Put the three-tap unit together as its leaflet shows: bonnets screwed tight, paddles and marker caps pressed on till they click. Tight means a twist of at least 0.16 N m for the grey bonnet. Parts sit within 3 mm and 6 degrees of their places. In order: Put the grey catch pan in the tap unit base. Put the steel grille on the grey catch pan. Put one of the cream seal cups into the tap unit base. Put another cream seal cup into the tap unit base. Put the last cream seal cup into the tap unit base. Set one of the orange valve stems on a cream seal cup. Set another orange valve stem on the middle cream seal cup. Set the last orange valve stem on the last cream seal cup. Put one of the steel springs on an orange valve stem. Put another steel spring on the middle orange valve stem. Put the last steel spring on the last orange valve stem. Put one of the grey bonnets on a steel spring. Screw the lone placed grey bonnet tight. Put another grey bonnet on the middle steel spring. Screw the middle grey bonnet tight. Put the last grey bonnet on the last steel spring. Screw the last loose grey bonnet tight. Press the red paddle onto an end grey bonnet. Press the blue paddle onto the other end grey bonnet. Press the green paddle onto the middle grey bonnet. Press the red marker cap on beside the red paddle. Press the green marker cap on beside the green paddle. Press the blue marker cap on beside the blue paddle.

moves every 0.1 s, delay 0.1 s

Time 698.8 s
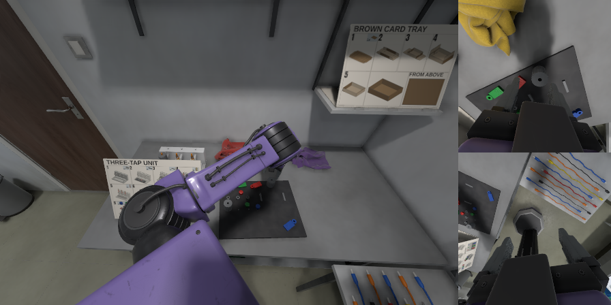C546 R593576246500600500559499419094e576516164 L556675377499600499581500442060e528566319 E553545

L505509497
hold
hold
hold
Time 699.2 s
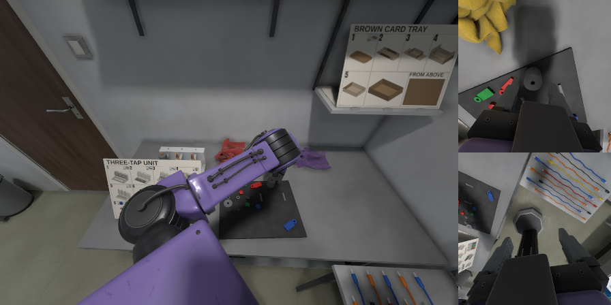C546 R593576246500600499559499419094e577516163 L559679376500600499583500445060e529571319 E553545

L498510500
L497521501
L497527501
L499524501
L500517500
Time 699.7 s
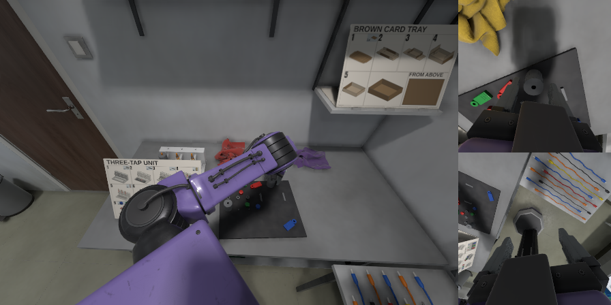C546 R593576246500600500559499419094e576516164 L558684376500600499583500445060e528575320 E553545

L500510500
hold
L500501500
hold
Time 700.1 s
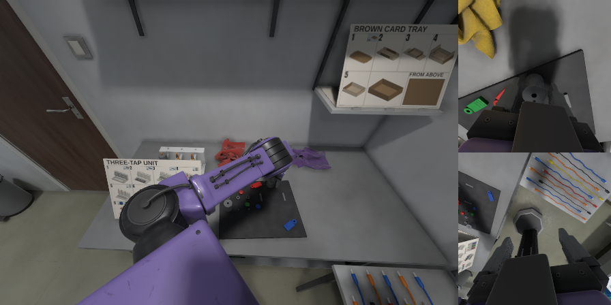C546 R593576246500600500559499419094e576516164 L558689376500600499583500445060e528579321 E553545

L500501500500500500472
hold
hold
hold
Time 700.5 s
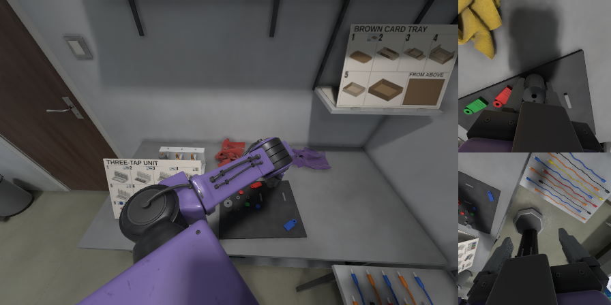C546 R593576246500600499559499419094e576516163 L558689376500600499583500445040e528579321 E553545

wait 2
L498485500500499500500
L495470501500497500500e505474493
L486452507500490500500
L476444512500482500500
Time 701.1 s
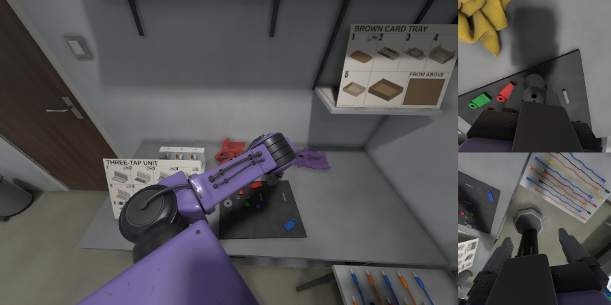C546 R593576246500600499559499419094e576515163 L557683376500600499585499447040e528575320 E553545

L464443518500473500500
L455450520499466501500
L447458523499461501500
L442464524499458501500e485474507
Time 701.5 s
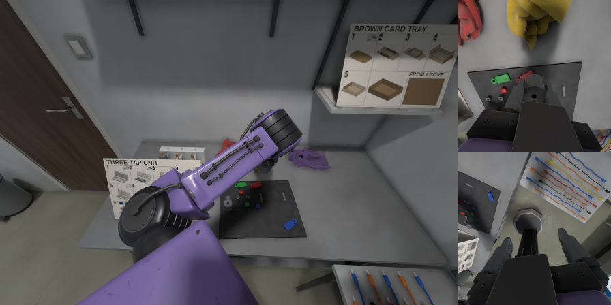C546 R593576246500600499559499419094e576516164 L544663383501600500598499479040e526558320 E553545

L440471522500457500500e485479508
L439476520500456500500e485483509
L438480518500455500500e484487512
L437483517499455501500
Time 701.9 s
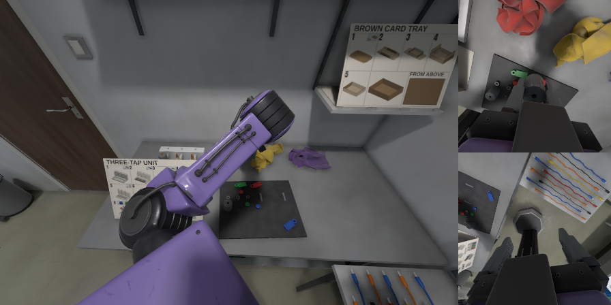C546 R593576246500600499559499419094e576516163 L523653391501600500595499532040e520550322 E553545

L436485515500454501500
L436487513500454500500
L435488510500454500500
L434490508500454500500e480497515
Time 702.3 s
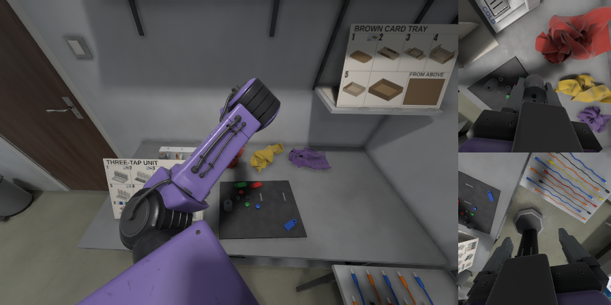C546 R593576246500600499559499419094e576516163 L500648396501600500561499579040e514546328 E553545

L434492507500454501500e481501516
L434494507500454501500e479503517
L433494505500454501500e475502518
L432494503500454500500e473502518
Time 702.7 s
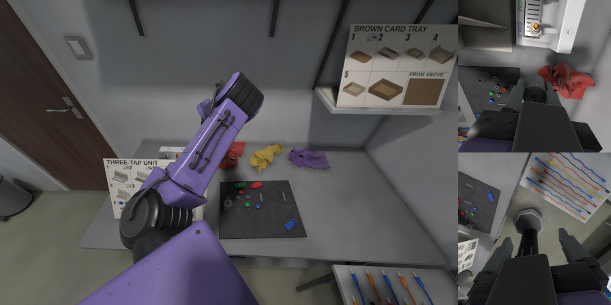C546 R593576246500600500559499419094e576516163 L476645399501600500507500600040e506545334 E553545

L433495501500454500500e472503517
L434497499500454500500e472506517
L434501497500454501500
L436504496500456501500
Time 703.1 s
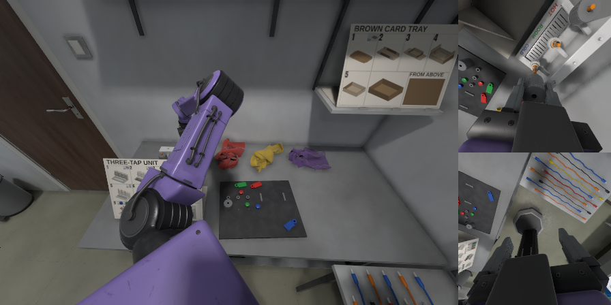C546 R593576246500600500559499419094e577516163 L452643400501600500451500587040e496547341 E553545

L446508496500463501500
L460509496501472500500
L477507498501484500500
hold
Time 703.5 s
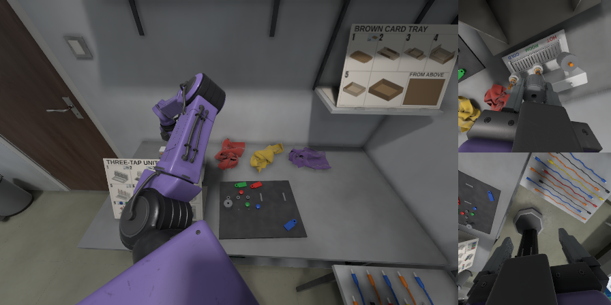C546 R593576246500600499559499419094e577516163 L434646399501600500418500558040e485550346 E553545

hold
L501499499500500501500
hold
L500500500
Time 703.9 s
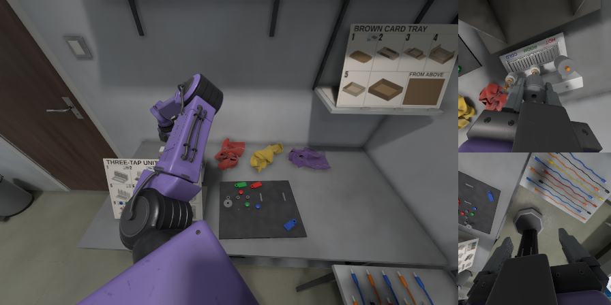C546 R593576246500600499559499419094e576516163 L433647399500600501417500555040e483551347 E553545

L500501500
L500506501
L500511501
L500518501
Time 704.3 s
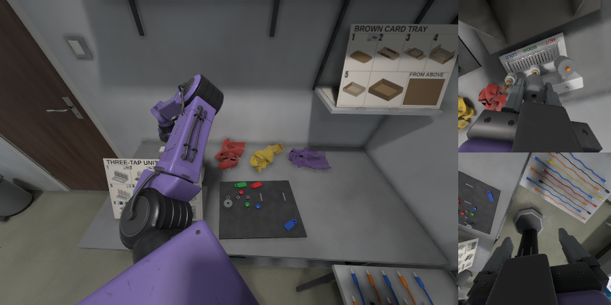C546 R593576246500600499559499419094e576516163 L433648399500600500417500555040e483551347 E553545

L500521501e498514505
L500522500e498514505
L500519500e498512504
L500513500e498508503
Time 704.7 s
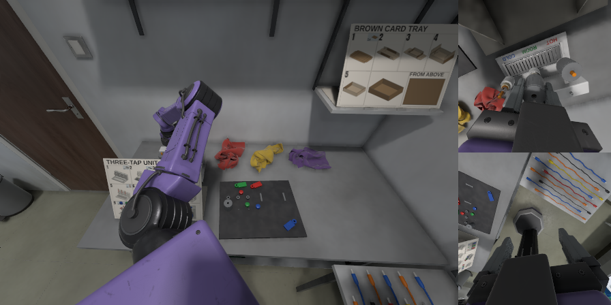C546 R593576246500600499559499419094e576516163 L433655399500600500417500555040e482555348 E553545

L500509500
L500505500
L501504500
hold
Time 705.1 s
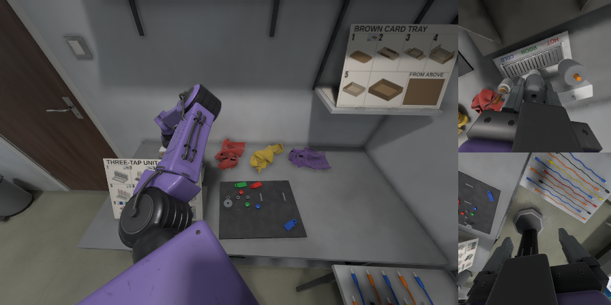C546 R593576246500600499559499419094e576516163 L433659399500600501417500555040e482558349 E553545

hold
hold
L499504500
L499509499
L500511499
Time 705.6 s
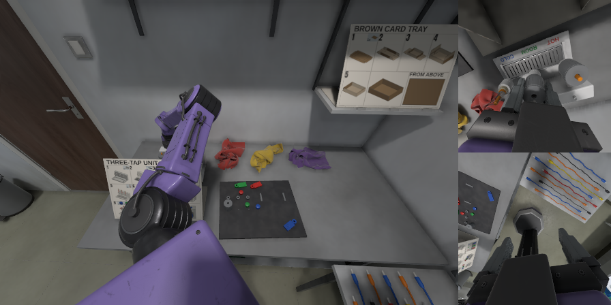C546 R593576246500600499559499419094e576516163 L433659399500600501417500555040e482558350 E553545

L500509500
L501506500
L500504500500502500500
L500504500500514500500
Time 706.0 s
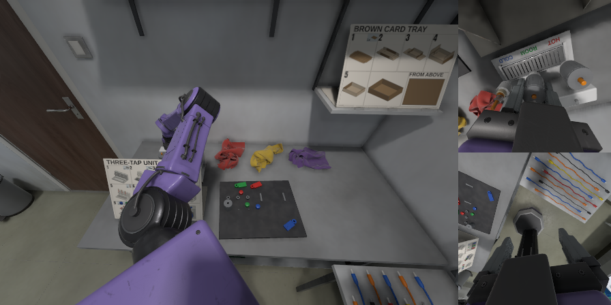C546 R593576246500600500559500419094e576516164 L433662400500600501417499555040e481560350 E553545

L500503500500528500500
L500503500500545500500e498499500
L500503500500557500500
L500503500500563500500
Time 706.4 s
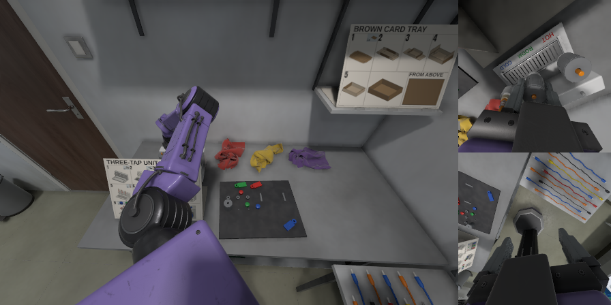C546 R593576246500600500559499419094e576516164 L433662400500600501437499577040e480559350 E553545

L500503500500565500500e494496500
L501503500500566500500
L501503500500567500500
L501503500500566500500e494496500
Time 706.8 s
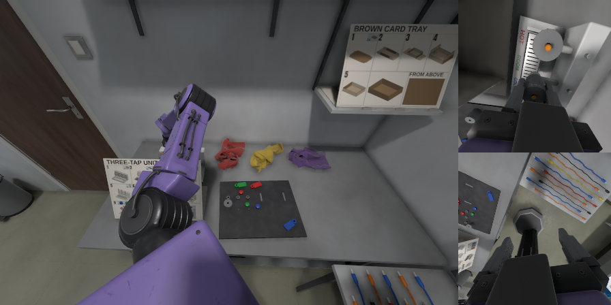C546 R593576246500600500559499419094e576516164 L432662399500600500511499599040e478558350 E553545

L501503499500566500500
L501503499500566500500
L501502499500566500500
L501502498500566500500e491494499
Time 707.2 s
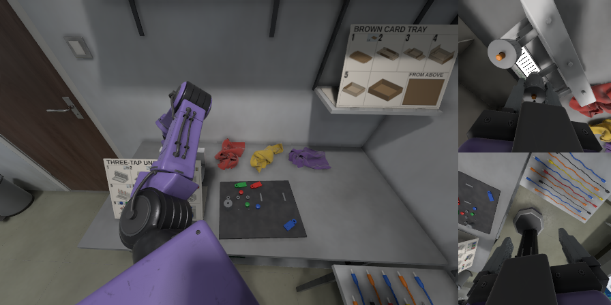C546 R593576246500600500559499419094e576516164 L432662399500600500581500559040e475556350 E553545

L501502498500567500500
L501502498500567500500
L501502498500566500500
L500502498500566500500e488494498
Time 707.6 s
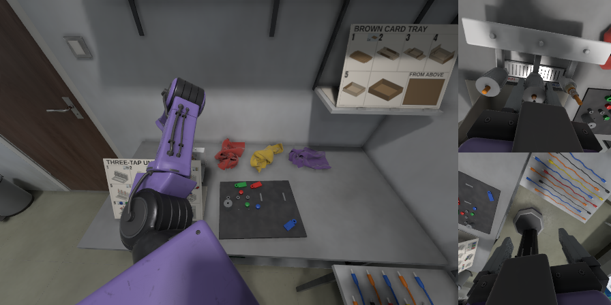C546 R593576246500600499559499419094e576516163 L432662400500600500598500481040e471553349 E553545

L500502497500566500500
L500502497500566500500
L500502497500566500500
L499501498500566500500
